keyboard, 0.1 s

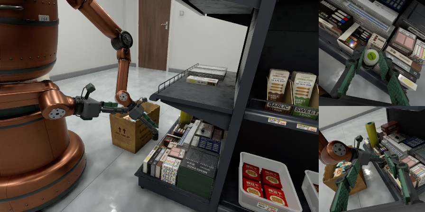R -169 314 687, 62 32 72, 76 0 -65, 64. L 0 518 860, 72 69 -4, -6 0 -100, 35. Camera 802, 2 40 92, 100 -5 0

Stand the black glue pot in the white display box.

L> d13 f3 w5 e1 x35
